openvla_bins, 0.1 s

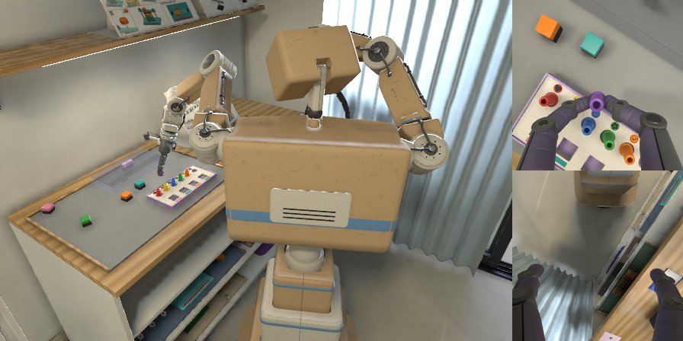R 254 -200 1276, 2 85 53, -99 -6 13, 126, tips 0 -74 146, 0 74 147. L -374 -5 1390, -31 82 48, -5 -51 86, 11, tips 0 13 146, 0 -14 146. Base. Camera 1600, -2 -84 -54

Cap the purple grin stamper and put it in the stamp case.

128 128 128 128 128 128 255 128 128 128 128 128 128 143 121 136 128 128 128 0 128 128 128 128 128 128 128 128 128
